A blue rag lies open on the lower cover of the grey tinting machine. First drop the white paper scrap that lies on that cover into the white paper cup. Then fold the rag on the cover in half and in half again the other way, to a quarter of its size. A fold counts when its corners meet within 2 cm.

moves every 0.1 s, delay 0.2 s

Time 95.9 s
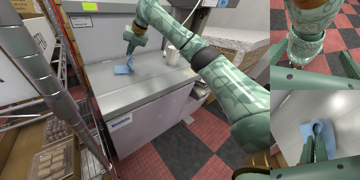C539 R492545386461587531592535516005e562533331 L432565176585553506512492401110e431499130

R485504498500500499500
R477511496501500498500
R473520496501500497500
R476525496501500498500
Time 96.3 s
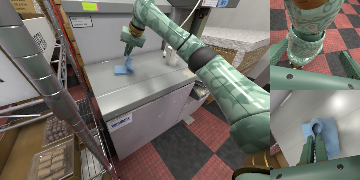C539 R489546386462587531592535516005e560533331 L432565176584553506512492401110e431499130

R482526497501500499500
R490521498
R495515498
R498509499
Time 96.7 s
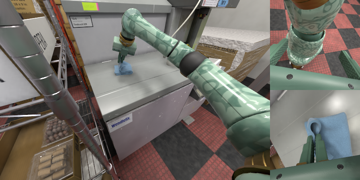C539 R479556384465588532594531516005e553537331 L432565176585553506512492401110e431499130

hold
hold
hold
hold
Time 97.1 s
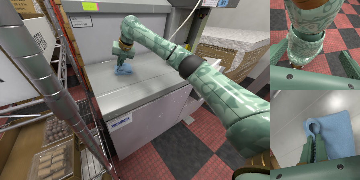C539 R478561384465588532594531517005e553540331 L432565176585553506512492401110e431499130

R505496500500500496500
R510493501501500491500
R515489502503500487500
R518488503503500484500
R519487503503500482500
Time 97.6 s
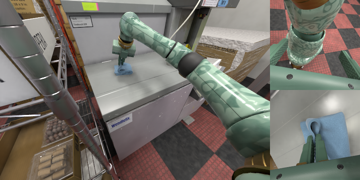C539 R480559384472590533596523517005e552538331 L432565176585553506512492401110e431499130

R517488502504500482500
R512492501504500483500
R505497500503500484500
R497504499502501487500
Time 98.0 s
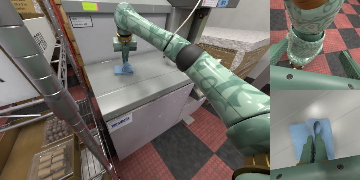C539 R487555385492593536598502518005e548531330 L432565176585553506512492401110e431499130

R492508498502501491500
R491509497502500493500
R490509497502499493500
R491508497502500494500
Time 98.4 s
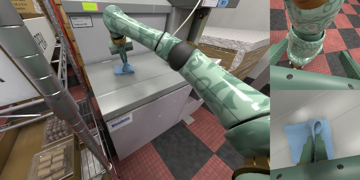C539 R486557385510591539597482517005e540529328 L432565176585553506512492401110e431499130

R493506498501500496500
hold
R500500499500500499500
R500500499
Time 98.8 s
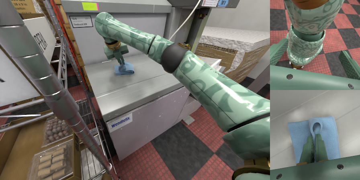C539 R483560384516590541595475517005e533530327 L432565176585553506512492401110e431499130

hold
hold
hold
R504497500
R508494501
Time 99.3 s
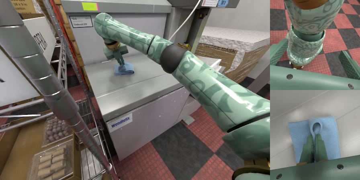C539 R482560384517590541595475517005e533530327 L432565176585553506512492401110e431499130

R511492502
R512492502e510493502
R505498500
R497504498
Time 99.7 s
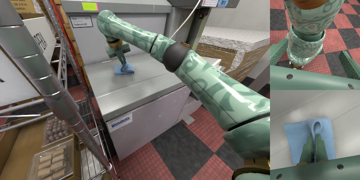C539 R485558385517590541595475517005e535529327 L432565176585553506512492401110e431499130

R494506498
R496504498
R498502499
hold
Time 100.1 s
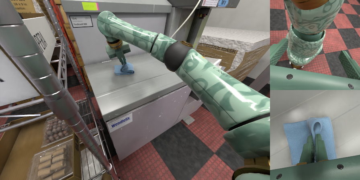C539 R485559385517590541595475517005e536529327 L432565176585553506512492401110e431499130

hold
hold
R503493500
R506486501
R512482502500500502500
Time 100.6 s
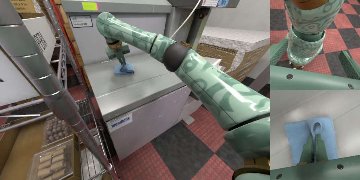C539 R485560384517590541595475517005e535529327 L432565176585553506512492401110e431499130

R517483503499500503500
R517489503499500504500
R512497501499500504500
R501505499500500501500
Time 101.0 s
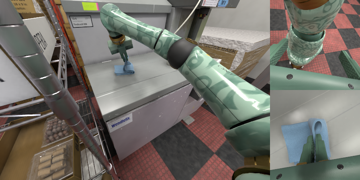C539 R489553385514590541596477517005e539526328 L432565176585553506512492401110e431499130

R491510498500500498500
R486512497501500496500
R487511497501500496500
R489509497501500497500
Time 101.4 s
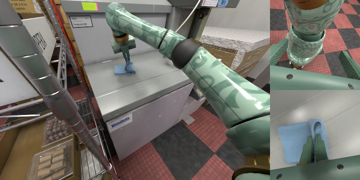C539 R490555385512591540596479518005e541528329 L432565176585553506512492401110e431499130

R491507497501500498500
hold
R499500499500500499500
hold
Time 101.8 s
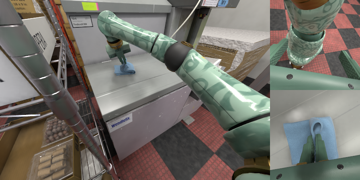C539 R485559385516590541595475517005e536529328 L432565176585553506512492401110e431499130

hold
hold
R498500499
R496500499500500500513
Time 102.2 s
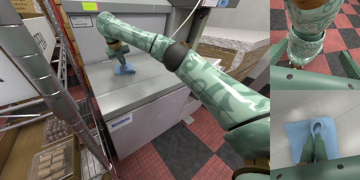C539 R485559384517590541595474517005e535529327 L432565176585553506512492401110e431499130

R494500499
R493499498500500500527
R490497497
R489495497
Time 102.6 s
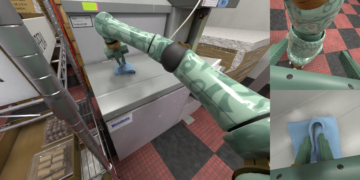C539 R483560384517590541595474517033e533529327 L432565176585553506512492401110e431499130

R490491498
R492486498501500500504
R492478496501500502500
R494471495501500504500
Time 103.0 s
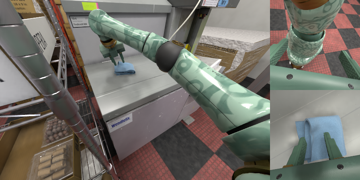C539 R478557383517590540595474517042e528528325 L432565176585553506512492401110e431499130

R501467490502499508500
R511466485503499512500
R526475478503499512500e559489514
R537486471503499510500e568493512
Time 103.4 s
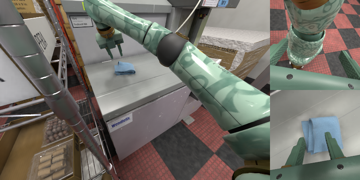C539 R477545380509590543597482517042e528523324 L432565176585553506512492401110e431499130

R542494467502500508500e566498507
R542496467501500507500
R536497471501500506500
R528498478500500504500
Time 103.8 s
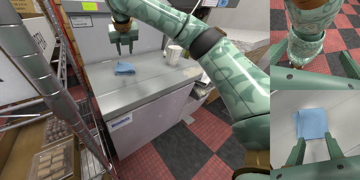C539 R489539370497588548598494518042e554520328 L432565176585553506512492401110e431499130

R516499487499500502500
hold
hold
hold
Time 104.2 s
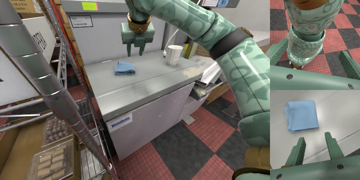C539 R501538360491586549598501518042e570520327 L432565176585553506512492401110e431499130

R492503504499500498497
R483507509499500497491
R473511513498501495500
R468512516498501494495
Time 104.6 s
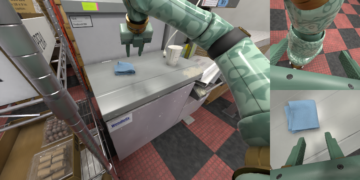C539 R500538361492587548598500518042e569520327 L432565176584553506512492401110e431499130

R465512517498500494500
R465513517497500494495
R468514517498500495500
R473516516499500495500
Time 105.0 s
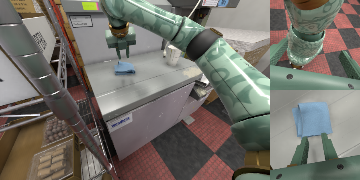C539 R487543368499589545598492517028e552521328 L432565176584553506512492401110e431499130

R482518513
R490518511500500499497
R495516509
R498512506501499501500
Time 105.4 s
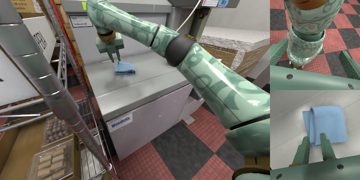C539 R476551375506591542597486517020e536524326 L432565176585553506512492401110e431499130

R499507503
hold
hold
hold
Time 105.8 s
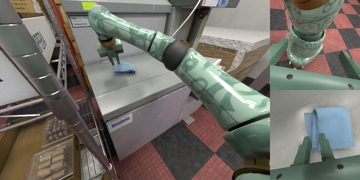C539 R475556377505591542597486518020e534528327 L432565176585553506512492401110e431499130

R500506499500500500497
R499512499
R499516500
R500515500
R500512499
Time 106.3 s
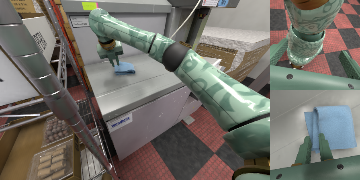C539 R474559377505591542597486518017e534529327 L432565176585553506512492401110e431499130

R500508499
R500504499
R501501499500500500497
hold
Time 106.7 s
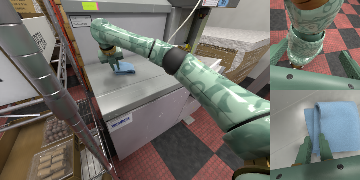C539 R474564377505591542597486518017e535533328 L432565176585553506512492401110e431499130

R500499500
hold
hold
hold
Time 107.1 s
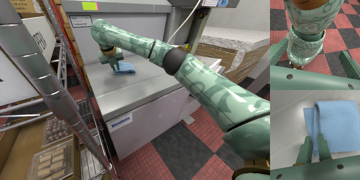C539 R474564377505590542597486518014e535533328 L432565176585553506512492401110e431499130

R501500500499500503496
R503501500499500506494
R504501500499500505500
R504500500499500503495
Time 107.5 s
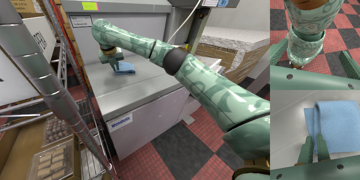C539 R474564377503591541598489518006e536533328 L432565176585553506512492401110e431499130

R503500500
R503500500
hold
R501498500
